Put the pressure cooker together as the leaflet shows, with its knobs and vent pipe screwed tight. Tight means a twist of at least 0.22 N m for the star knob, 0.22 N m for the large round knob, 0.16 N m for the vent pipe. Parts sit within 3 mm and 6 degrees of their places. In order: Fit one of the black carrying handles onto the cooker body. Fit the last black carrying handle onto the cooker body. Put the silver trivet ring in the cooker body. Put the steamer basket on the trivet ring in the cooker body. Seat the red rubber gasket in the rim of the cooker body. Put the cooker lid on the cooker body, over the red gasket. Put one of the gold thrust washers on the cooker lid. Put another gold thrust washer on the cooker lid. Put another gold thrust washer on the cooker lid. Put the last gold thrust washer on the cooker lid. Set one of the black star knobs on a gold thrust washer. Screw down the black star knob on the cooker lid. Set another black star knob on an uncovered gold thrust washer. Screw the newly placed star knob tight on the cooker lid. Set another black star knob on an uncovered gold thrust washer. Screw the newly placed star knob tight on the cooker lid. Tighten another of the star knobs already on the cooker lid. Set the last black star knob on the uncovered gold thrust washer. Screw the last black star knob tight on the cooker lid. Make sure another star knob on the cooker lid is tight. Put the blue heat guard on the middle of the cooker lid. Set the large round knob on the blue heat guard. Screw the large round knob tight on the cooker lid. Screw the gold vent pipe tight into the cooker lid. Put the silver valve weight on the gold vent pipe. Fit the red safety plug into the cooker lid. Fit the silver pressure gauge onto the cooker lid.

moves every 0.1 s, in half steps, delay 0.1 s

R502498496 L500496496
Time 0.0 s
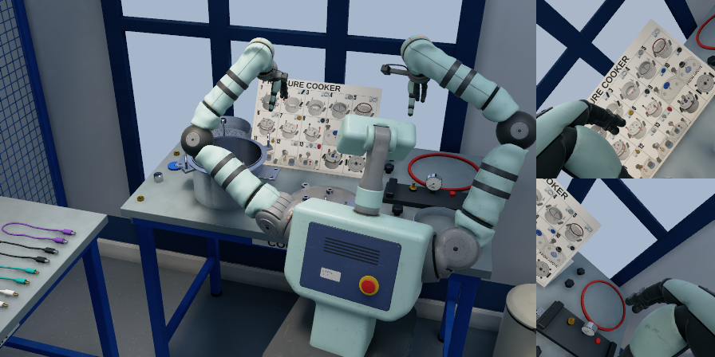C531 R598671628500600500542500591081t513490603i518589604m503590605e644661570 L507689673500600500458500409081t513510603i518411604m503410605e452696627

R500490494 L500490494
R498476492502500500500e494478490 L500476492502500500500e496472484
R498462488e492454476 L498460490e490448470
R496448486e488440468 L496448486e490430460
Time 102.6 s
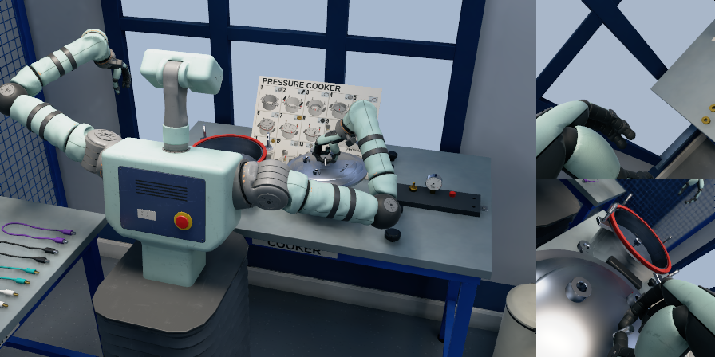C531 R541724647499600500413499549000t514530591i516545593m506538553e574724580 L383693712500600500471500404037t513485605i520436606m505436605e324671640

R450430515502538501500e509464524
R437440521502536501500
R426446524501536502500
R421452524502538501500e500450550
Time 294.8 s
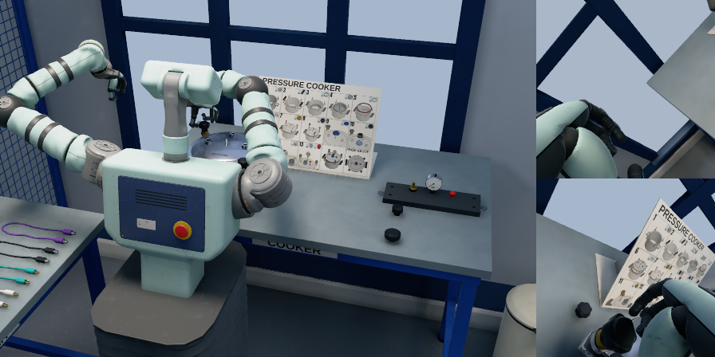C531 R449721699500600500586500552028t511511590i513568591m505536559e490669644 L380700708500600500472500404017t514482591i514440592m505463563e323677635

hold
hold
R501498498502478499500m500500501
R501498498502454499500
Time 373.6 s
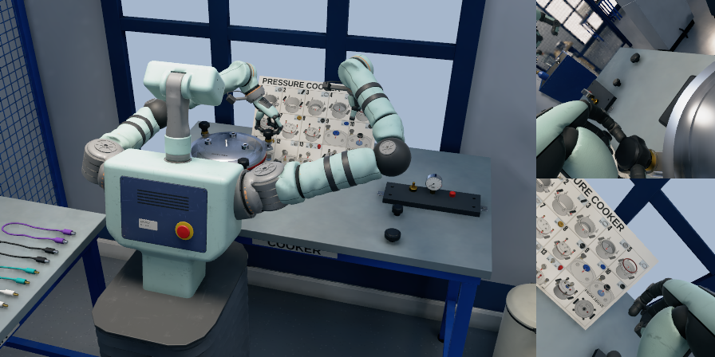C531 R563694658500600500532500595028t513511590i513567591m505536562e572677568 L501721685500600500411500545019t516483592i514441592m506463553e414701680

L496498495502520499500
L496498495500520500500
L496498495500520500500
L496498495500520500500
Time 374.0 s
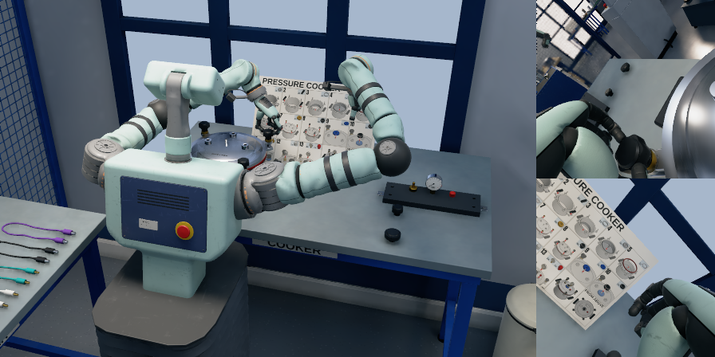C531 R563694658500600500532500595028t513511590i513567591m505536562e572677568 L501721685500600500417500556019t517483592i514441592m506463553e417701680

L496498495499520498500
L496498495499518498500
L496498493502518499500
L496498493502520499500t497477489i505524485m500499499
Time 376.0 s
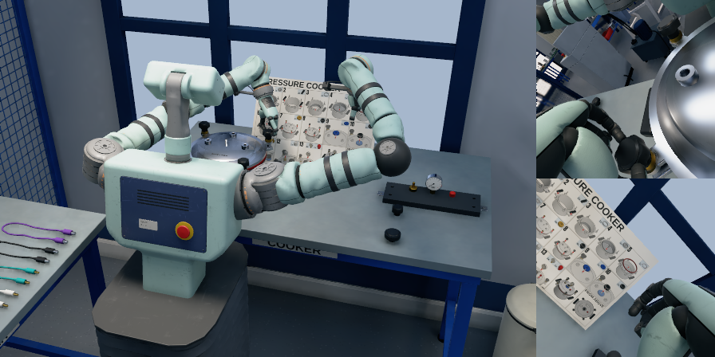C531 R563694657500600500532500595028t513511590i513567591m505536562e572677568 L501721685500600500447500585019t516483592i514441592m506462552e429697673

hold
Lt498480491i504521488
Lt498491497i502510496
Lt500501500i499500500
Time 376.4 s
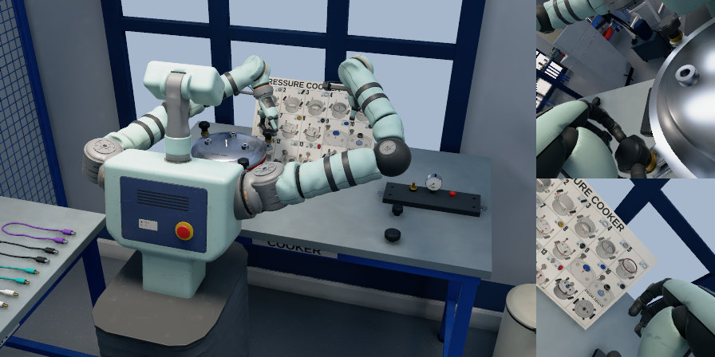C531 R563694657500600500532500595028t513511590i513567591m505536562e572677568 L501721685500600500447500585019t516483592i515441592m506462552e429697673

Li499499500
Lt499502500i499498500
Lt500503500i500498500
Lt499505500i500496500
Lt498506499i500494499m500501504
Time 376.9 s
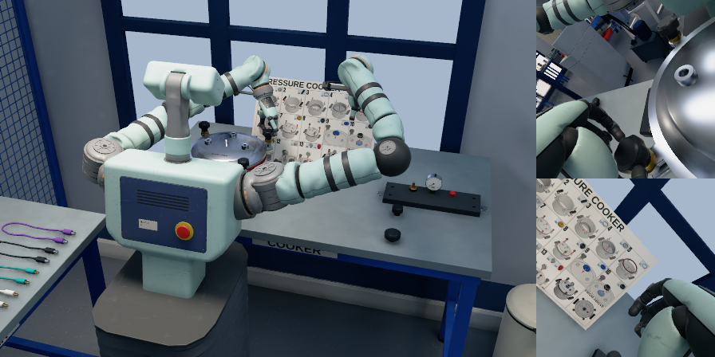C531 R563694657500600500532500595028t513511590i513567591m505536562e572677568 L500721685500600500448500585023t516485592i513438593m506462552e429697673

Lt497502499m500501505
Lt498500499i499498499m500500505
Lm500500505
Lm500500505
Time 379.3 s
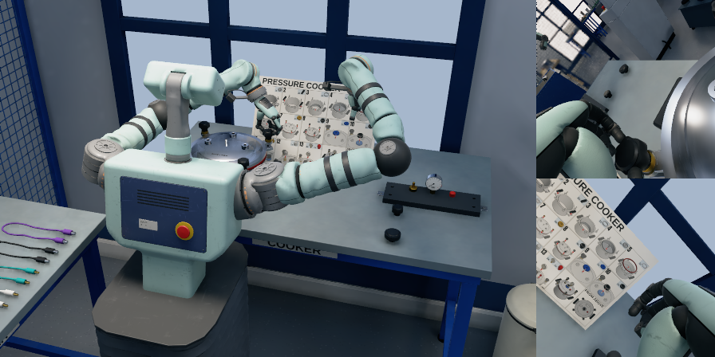C531 R563694657500600500532500595028t513511590i513567591m505536562e572677568 L501721684500600500417500556019t513484590i514441591m506463560e417702679

Lt502481494i503519491
Lt502479492i504521489m500500497
Lt503477490i505523487
Lm500500498
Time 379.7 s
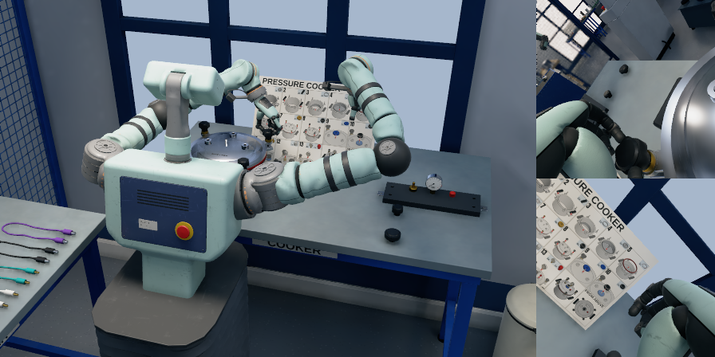C531 R563694657500600500532500595028t513511590i513567591m505536562e572677568 L501721685500600500417500556019t513483591i514441592m506463557e417702679

L497498497500508500500m500500498
L497498497500516500500m500500498
L497498497500518500500
L497498497500518500500t501477490m500499498
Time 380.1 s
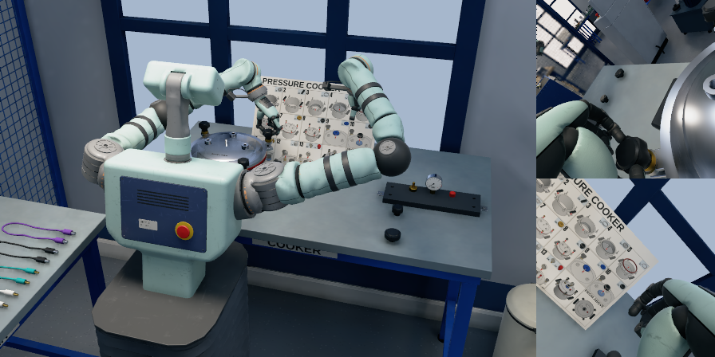C531 R563694658500600500532500595028t513511590i513567591m505536562e572677568 L501721685500600500422500562019t515483591i514441592m506463554e419701679

L496498495500520500500
L496498495500520500500
L496498495502520499500
L496498493502520499500
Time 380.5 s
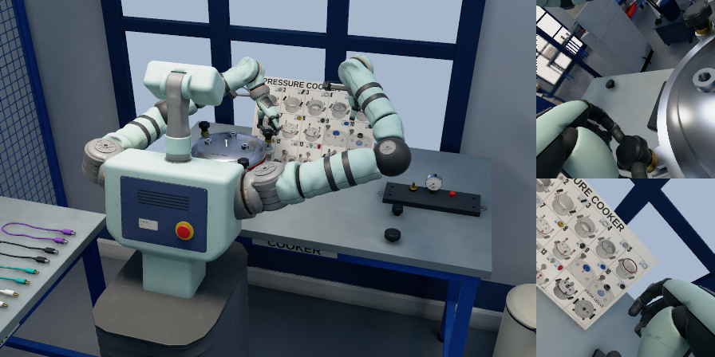C531 R563694658500600500532500595028t513511590i513567591m505536562e572677568 L501721685500600500431500573019t518483591i514441592m506462553e423700677

L494498493500520500500
L494498495499522498500
L496498495499522498500t496477490i505523486
L494498493500520500500
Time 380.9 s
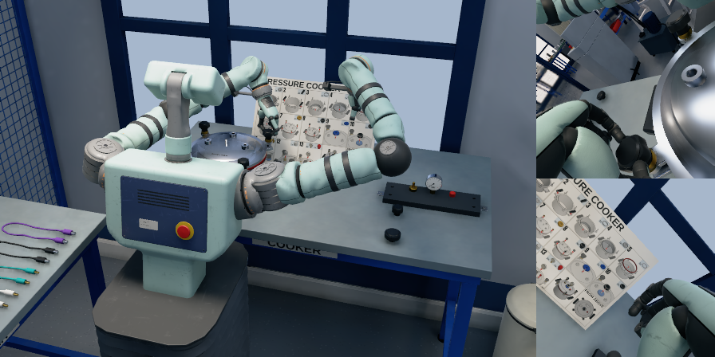C531 R563694657500600500532500595028t513511590i513567591m505536562e572677568 L501721685500600500442500582018t520483591i514441592m506462552e427699675

hold
hold
L494498495499504498500t494477490
hold
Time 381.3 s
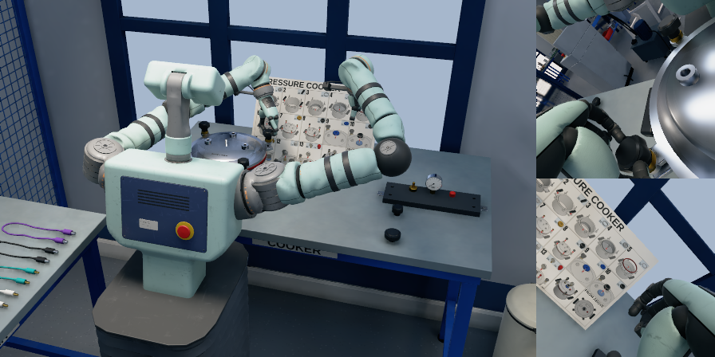C531 R563694657500600500532500595028t513511590i513567591m505536562e572677568 L501721685500600500447500585018t519483591i514441592m506462552e429697673

hold
hold
L495498497500500500500
Lt494478489
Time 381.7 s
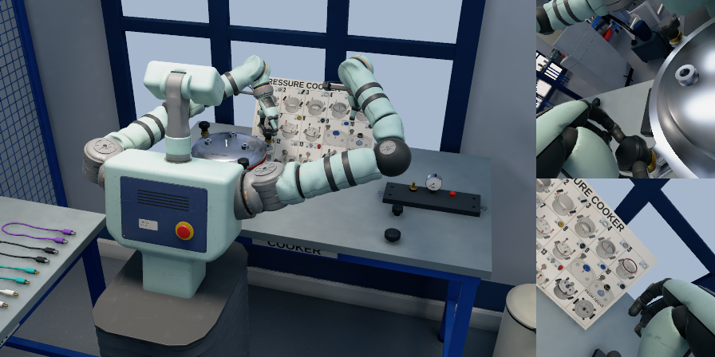C531 R563694657500600500532500595028t513511590i513567591m505536562e572677568 L501721685500600500448500585018t519483591i514441592m506462552e429697673

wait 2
Lt495486495i503516493
Lt499498499i500503499
Lt500501500i500499500
Lt500502500i500499500
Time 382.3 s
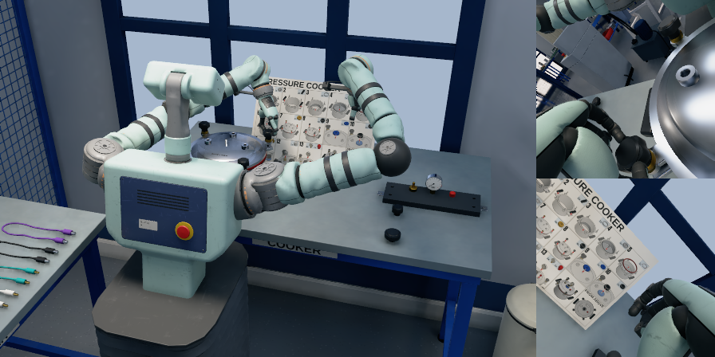C531 R563694657500600500532500595028t513511590i513567591m505536562e572677568 L501721685500600500447500585019t518483591i514440592m506462552e429697673

Lt500503500i500499500
L497496497t499503500i500498500
Lt496506500i499493499m500501503
Lt496504500m500502506
Lt497502499i500496499m500502506
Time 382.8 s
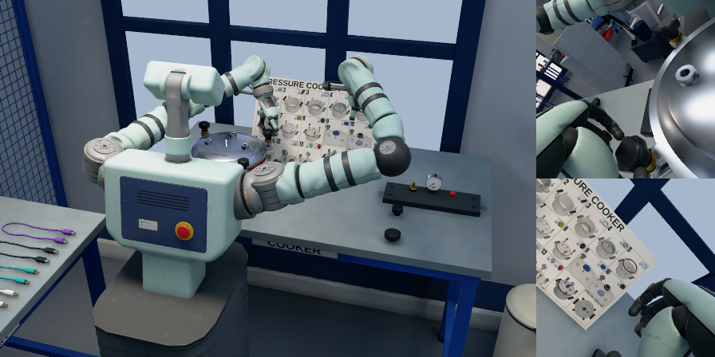C531 R563694657500600500532500595028t513511590i513567591m505536562e572677568 L501721685500600500448500585027t516488591i513434592m506463554e430697673

Lt498500499m500500505
Li500501500m500500504
hold
hold
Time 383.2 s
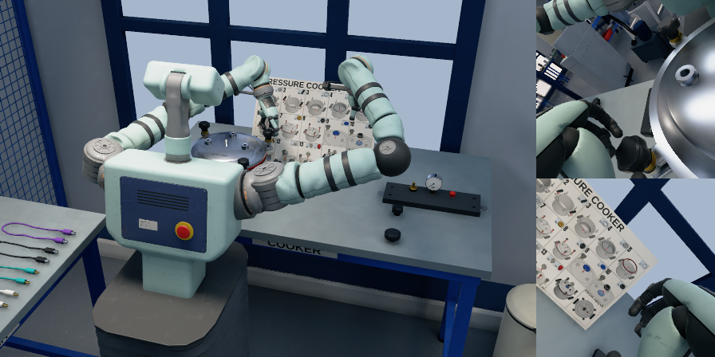C531 R563694657500600500532500595028t513511590i513567591m505536562e572677568 L501721685500600500448500585028t514489591i513433591m506464561e430697673

L495498497502478499500
L495498497502454499500m500499501
L495498497499444498500
L496498499499448498500
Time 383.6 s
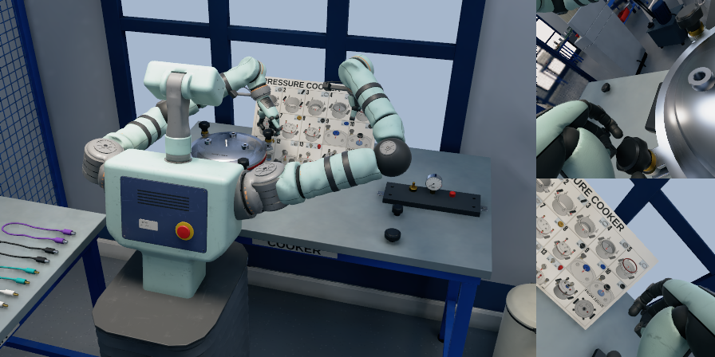C531 R563694657499600500532500595028t513511590i513567591m505536562e572677568 L501721684500600501434499575028t513489590i513433592m506464562e424700676

L498498499499468498500
hold
hold
Lt500497500i501503500
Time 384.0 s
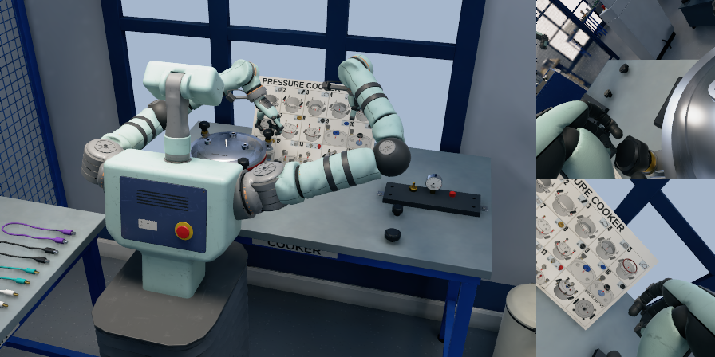C531 R563693657500600500532500595028t513511590i513567591m505536562e572677568 L501721684500600501417500556028t513489590i513433592m506463563e417702679

Lt500495500i501505500
Li500505500
Lt500498500i500505500
Lt500502500i501505500
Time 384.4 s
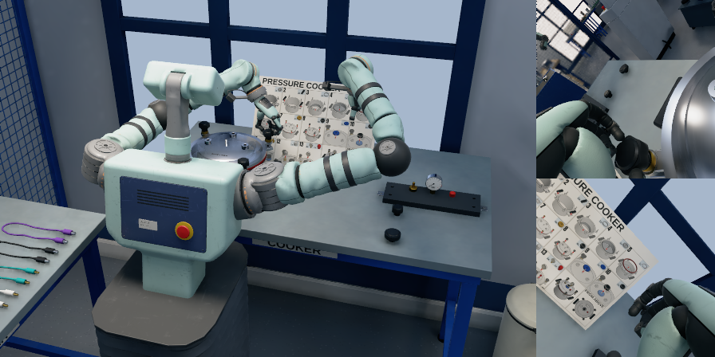C531 R563693657500600500532500595028t513511590i513567591m505536562e572677568 L501721685501600500417500556022t513485591i514438592m506463563e417702679

Li501503500
Lt500492498i501508497m500500499
Lt501483496i502515493m500500497
Lt501483496
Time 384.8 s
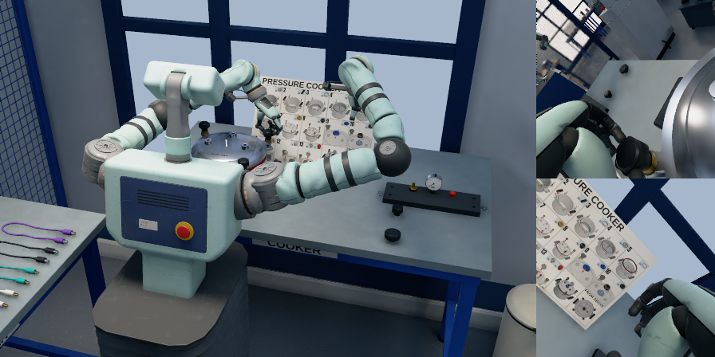C531 R563694657499600500532500595028t513511590i513567591m505536562e572677568 L501721684500600500417500556020t513485590i514442591m506463562e417702679

Lt502482495i503516492m500500497
Lt502480493i504519490m500500497
Lt502478492i504521489
Li504521488m500500497
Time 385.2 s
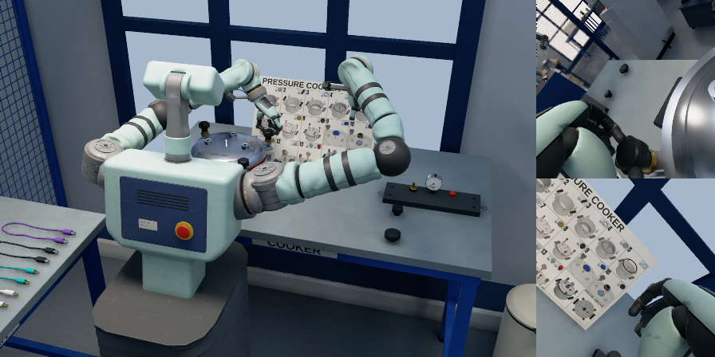C531 R563693657500600500532500595028t513511590i513567591m505536562e572677568 L501721685500600501417500556019t513484591i514441592m506463558e417702679

L497498497500508500500t503477491i505523487
L496498495500516500500t502477490m500500498
L494498495500520500500m500500498
L497498497500520500500m500500498
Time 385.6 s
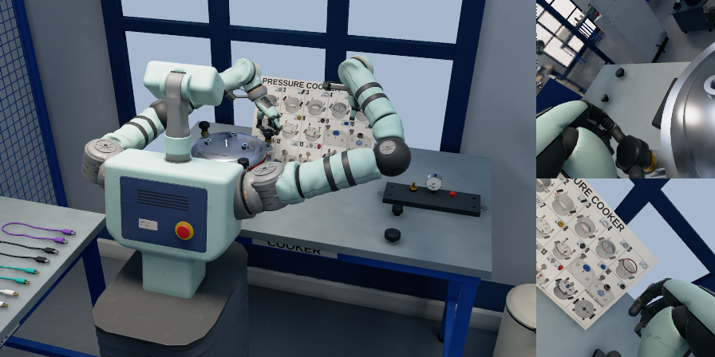C531 R563694658500600500532500595028t513511590i513567591m505536562e572677568 L501721685500600500421500562019t515484591i514441592m506463555e419701679

L496498495500520500500
L494498493499520498500
L494498493499520498500
L494498493502522499500
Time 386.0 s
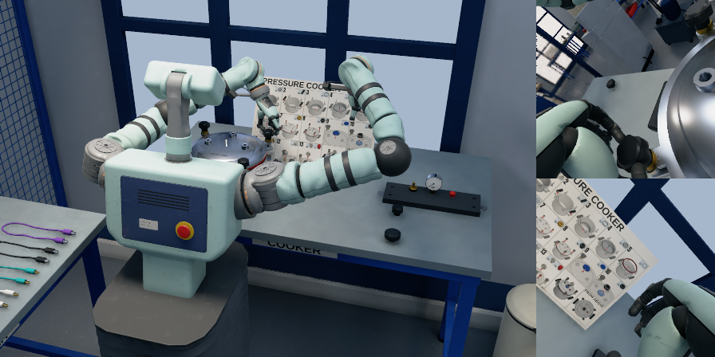C531 R563694658500600500532500595028t513511590i513567591m505536562e572677568 L501721685500600500431500572019t517483591i514441592m506463554e422700677

L496498495502522499500
L496498495500520500500
L494498493500520500500t496478490i505523485m500499499
L494498493500520500500
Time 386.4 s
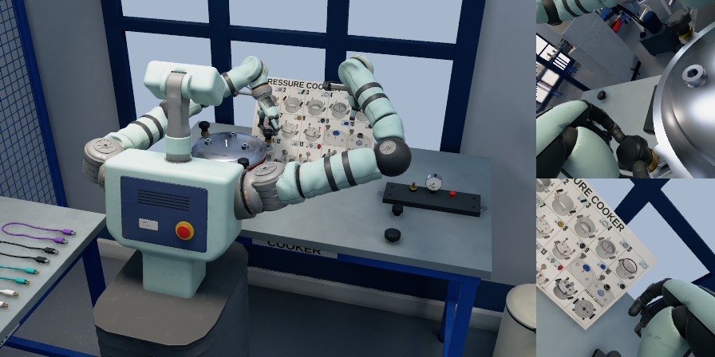C531 R563694658500600500532500595028t513511590i513567591m505536562e572677568 L501721685500600500442500581018t519483591i514441592m506463553e427699675

L494498495500514500500
hold
Lt494478490
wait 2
L495498497500500500500
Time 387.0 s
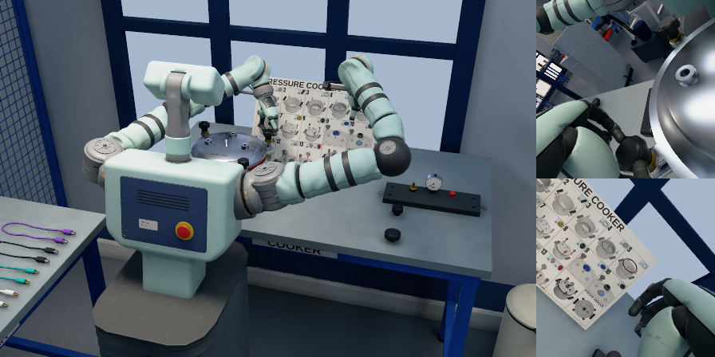C531 R563694657500600500532500595028t513511590i513567591m505536562e572677568 L501721685500600500448500585018t520482591i514441592m506462553e430697673

Lt493478490i505524485
hold
hold
L495498497500500500500t492478489
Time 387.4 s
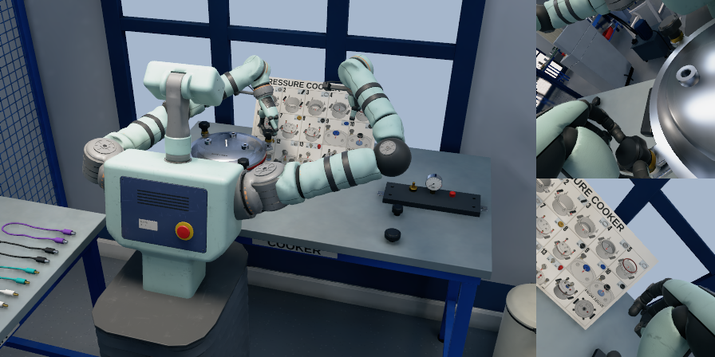C531 R563694657500600500532500595028t513511590i513567591m505536562e572677568 L501721685499600500447500585018t519482591i514441592m506462553e429697673

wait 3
Lt495484493i504518490
Lt498495499i501506498
Lt500501500i499500500
Lt500502500i499499500
Lt499503500i500498500
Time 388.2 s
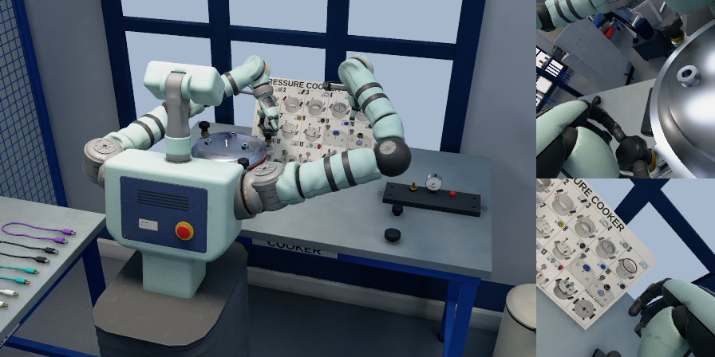C531 R563694657500600500532500595028t513511590i513567591m505536562e572677568 L501721685499600500446500584019t520483592i514440592m506462553e429697673

Lt499503500i500498500
Lt497505499i499493499m500501502
Lt496504499m500501505
Lt496502499i500496499m500502506
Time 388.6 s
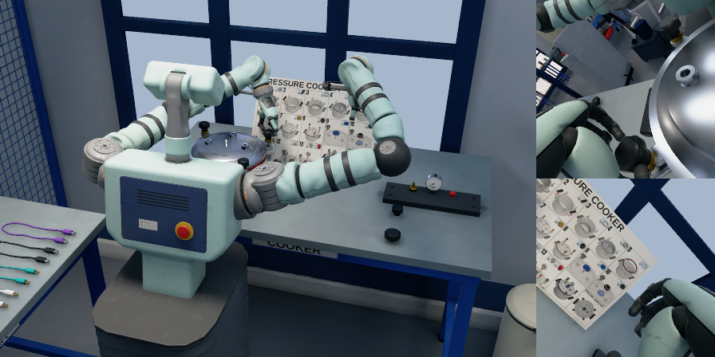C531 R563694657500600500532500595028t513511590i513567591m505536562e572677568 L500721685499600500447500585025t518487591i513436592m506462553e429697673

Lt497500500m500501506
Lm500500505
Lt499500500
Lt499500500i500501500
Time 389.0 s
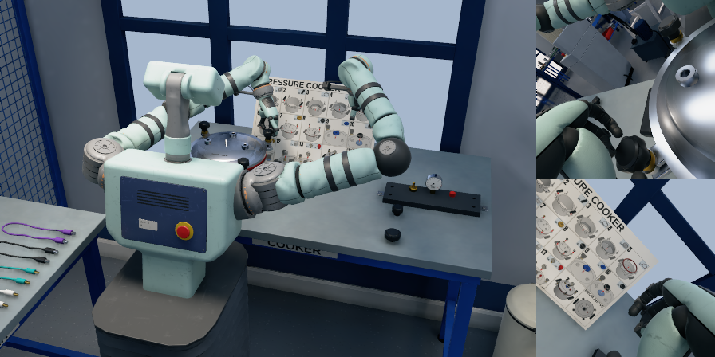C531 R563693657500600500532500595028t513511590i513567591m505536562e572677568 L500721685499600500447500585028t514489591i513432592m506464561e429697673

hold
hold
L497482497501504498500
L494470495t500501500i500498500
L490468495499492498500
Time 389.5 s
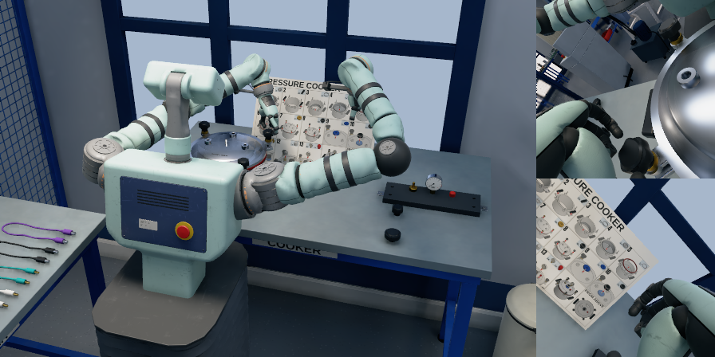C531 R563694657500600500532500595028t513511590i513567591m505536562e572677568 L501719684500600500448500585028t513489591i513433592m506463562e430696673

L484472494500480500500t500501500
L476478495500474500500
L473480493499468498500
L475482493499466498500
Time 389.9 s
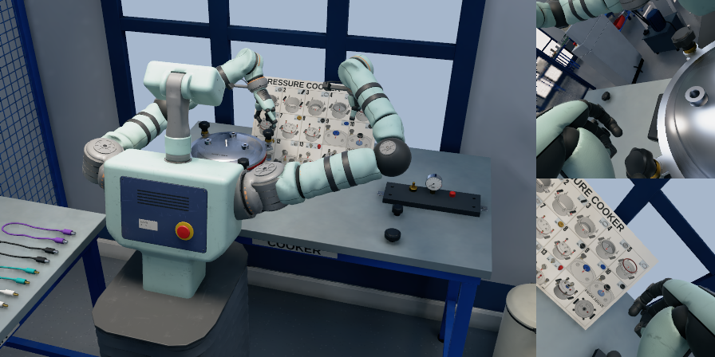C531 R563694657499600500532500595028t513511590i513567591m505536562e572677568 L497714684500600501435500576030t513490591i513431592m506463562e423696676

L477484492498466501500
L477482494498466501500
L476480495499466498500
L476482495499466498500
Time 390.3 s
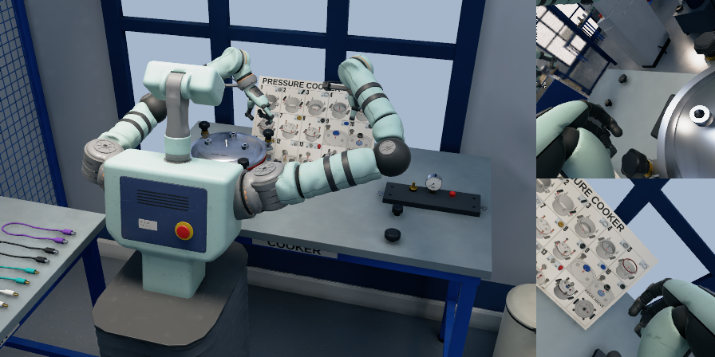C531 R563694657499600500532500595028t513511590i513567591m505536562e572677568 L493710682500600501417500556030t513490591i513431592m506463562e412697681

L473484493500466500500
L473486493500466500500
L473486493498466501500
L473486493498466501500
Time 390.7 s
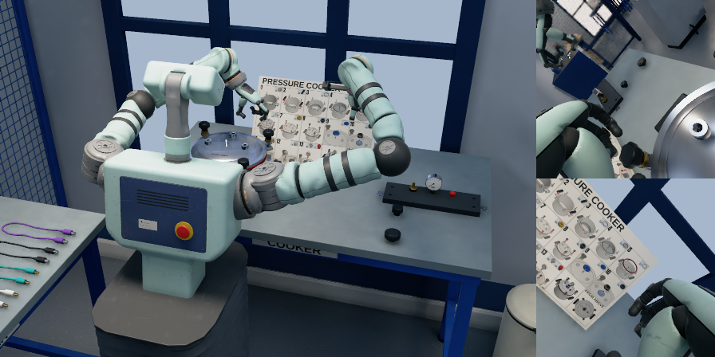C531 R563693657500600500532500595028t513511590i513567591m505536562e572677568 L488708682501600501406500535030t513490591i513431592m506463562e402695683

L473486493500466500500
L473486493500466500500
L475486493500468500500
L479486493500476500500
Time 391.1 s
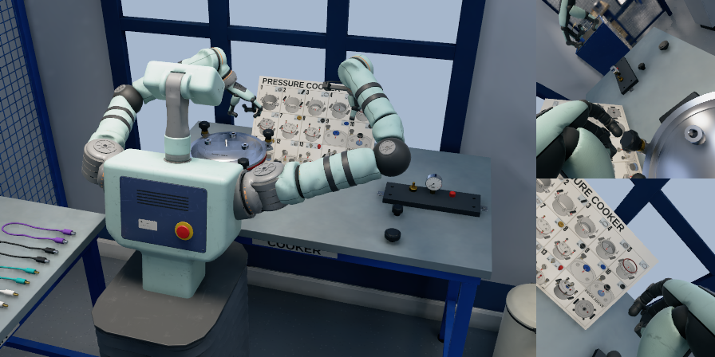C531 R563694657500600500532500595028t513511590i513567591m505536562e572677568 L482705680500600501400500506030t513490591i513431592m506463562e393691684

L486490496500484500500
L493494498500490500500
hold
hold
